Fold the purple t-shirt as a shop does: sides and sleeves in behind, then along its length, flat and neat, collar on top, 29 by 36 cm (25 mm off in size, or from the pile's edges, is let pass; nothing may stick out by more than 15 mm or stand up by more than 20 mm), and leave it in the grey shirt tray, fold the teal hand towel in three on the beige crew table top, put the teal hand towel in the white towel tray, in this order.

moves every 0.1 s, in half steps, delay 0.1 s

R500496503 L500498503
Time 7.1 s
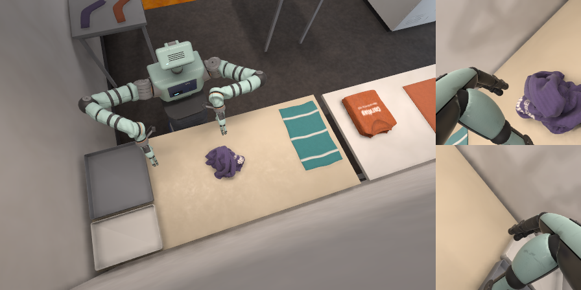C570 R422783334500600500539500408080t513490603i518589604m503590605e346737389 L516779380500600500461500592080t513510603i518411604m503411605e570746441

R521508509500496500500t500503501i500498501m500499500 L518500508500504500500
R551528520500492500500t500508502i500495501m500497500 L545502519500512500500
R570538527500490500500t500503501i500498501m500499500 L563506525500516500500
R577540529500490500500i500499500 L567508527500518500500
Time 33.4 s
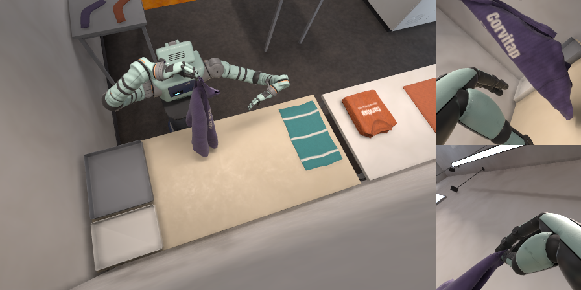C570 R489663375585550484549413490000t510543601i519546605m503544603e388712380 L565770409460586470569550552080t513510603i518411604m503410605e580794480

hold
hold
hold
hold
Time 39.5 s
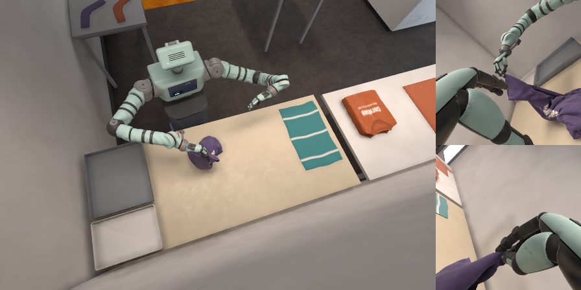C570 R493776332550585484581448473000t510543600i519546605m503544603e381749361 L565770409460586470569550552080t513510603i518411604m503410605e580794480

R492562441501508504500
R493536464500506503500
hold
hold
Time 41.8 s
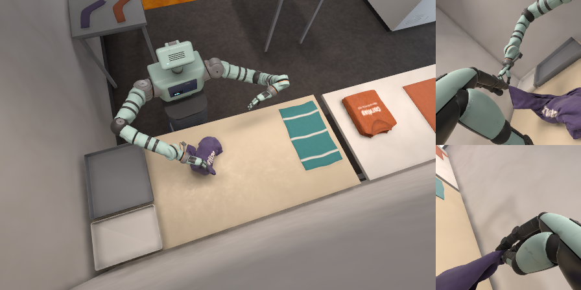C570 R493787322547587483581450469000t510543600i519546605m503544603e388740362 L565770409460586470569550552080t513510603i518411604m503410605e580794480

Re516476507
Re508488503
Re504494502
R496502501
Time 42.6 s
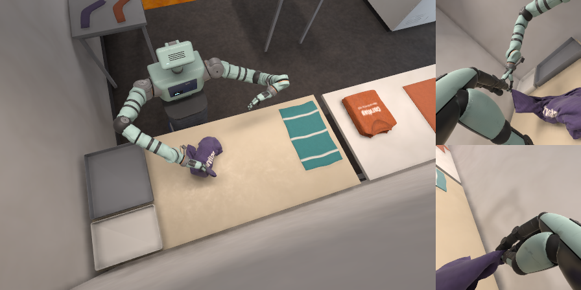C570 R491801315542589483583455466000t510543600i519546605m503544603e393741361 L565770409460586470569550552080t513510603i518411604m503410605e580794480

R484570469502506509500
R484566472502504509500
R484566472504504507500
R484566472504506507500
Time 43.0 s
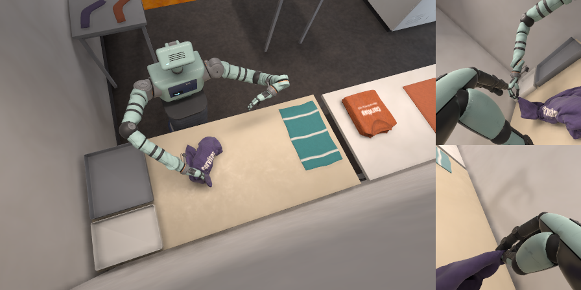C570 R487817308535592485584462462000t510543600i519546605m503544603e398749359 L565770409460586470569550552080t513510603i518411604m503410605e580794480

R482566473504508507500
R482564473504508507500
R481564474502510506500
R481564474502510506500
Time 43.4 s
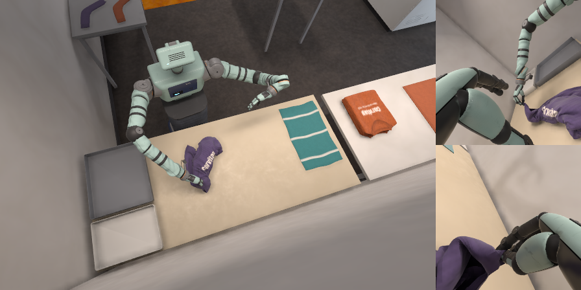C570 R484830303530594485583467456000t510543600i519546605m503544603e403757357 L565770409460586470569550552080t513510603i518411604m503410605e580794480

R479562476504510507500
R479562476502510509500
R480562477501510507500
R480556480502508506500
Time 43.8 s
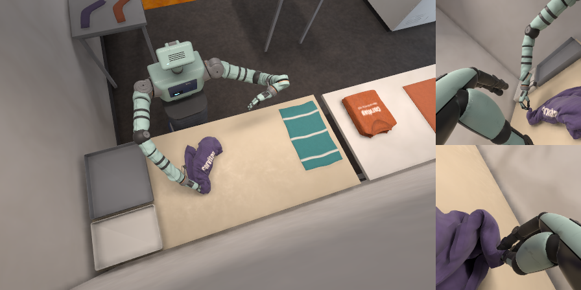C570 R479847296523596486582473449000t510543600i519546605m503544603e409767357 L565770409460586470569550552080t513510603i518411604m503410605e580794480

R485532489
hold
R497498503500502500500
hold
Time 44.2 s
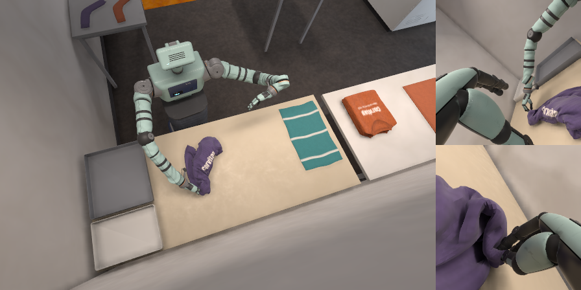C570 R479850295522597487581474448000t510543600i519546605m503544603e411770357 L565770409460586470569550552080t513510603i518411604m503410605e580794480

hold
R486470502498504501500
R472444501500506500500
R469442503500504500500
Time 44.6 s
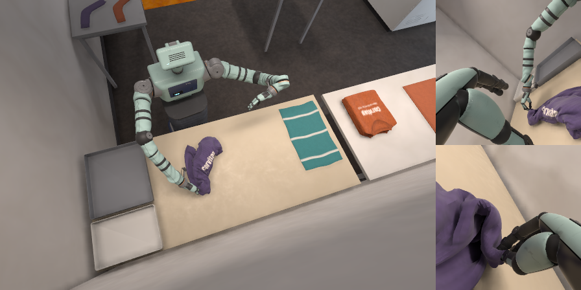C570 R476844295521597486580474446000t510543600i519546605m503544603e407764357 L566770409460586470569550552080t513510603i518411604m503410605e580794480

R469450503500506500500
R467460505500506500500
R467468505500504500500
R469476503500504500500
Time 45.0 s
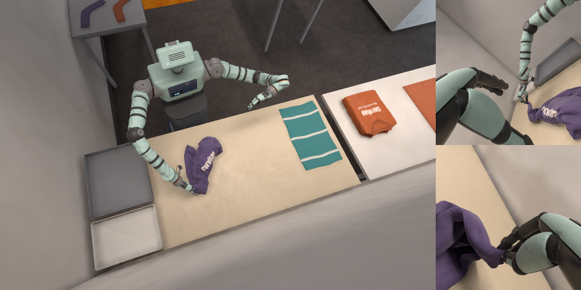C570 R468834295520597484578474442000t510543600i519546605m503544603e400756357 L565770409460586470569550552080t513510603i518411604m503410605e580794480

R467486505502506499500
R467496505502506499500
R466504506500506500500
R466512506500506500500
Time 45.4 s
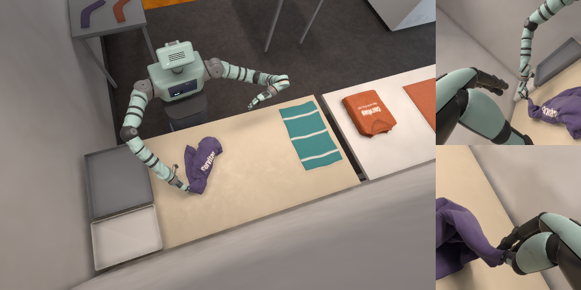C570 R462834295520597484575474439000t510543600i519546605m503544603e392756357 L565770409460586470569550552080t513510603i518411604m503410605e580794480

R466518506500504500500
R466526506500504500500
R464534507502506499500
R462544508500506500500
